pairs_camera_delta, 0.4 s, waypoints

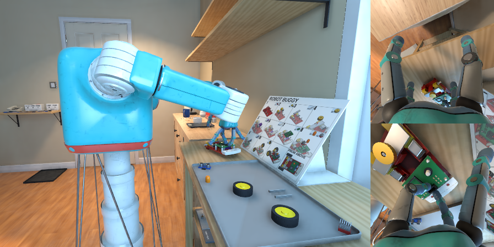R 196 89 886, 1 98 18, 46 15 -87, 10, tips 0 -13 123, 94 0 111, 0 10 124, -96 0 108. L 191 -1 1131, 1 99 17, 85 -10 52, 126, tips 0 73 123, 72 0 123, 0 -73 123, -72 0 123. Base. Camera 1111, -1 -98 -17

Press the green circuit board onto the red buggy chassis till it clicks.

R: position x=+0 y=+0 z=+0 grip=-10 thumb thumb_x=+0 thumb_y=+26 thumb_z=-18 index index_x=-6 index_y=+0 index_z=+5 middle middle_x=+0 middle_y=-32 middle_z=-28 ring ring_x=+6 ring_y=+0 ring_z=+5 | L: position x=+0 y=+0 z=+0 thumb thumb_x=+0 thumb_y=+0 thumb_z=-1 index index_x=+0 index_y=+0 index_z=+0 middle middle_x=+0 middle_y=+0 middle_z=+0 ring ring_x=+0 ring_y=+0 ring_z=+0 | base forward=+0 left=+0 turn_left=+0.0
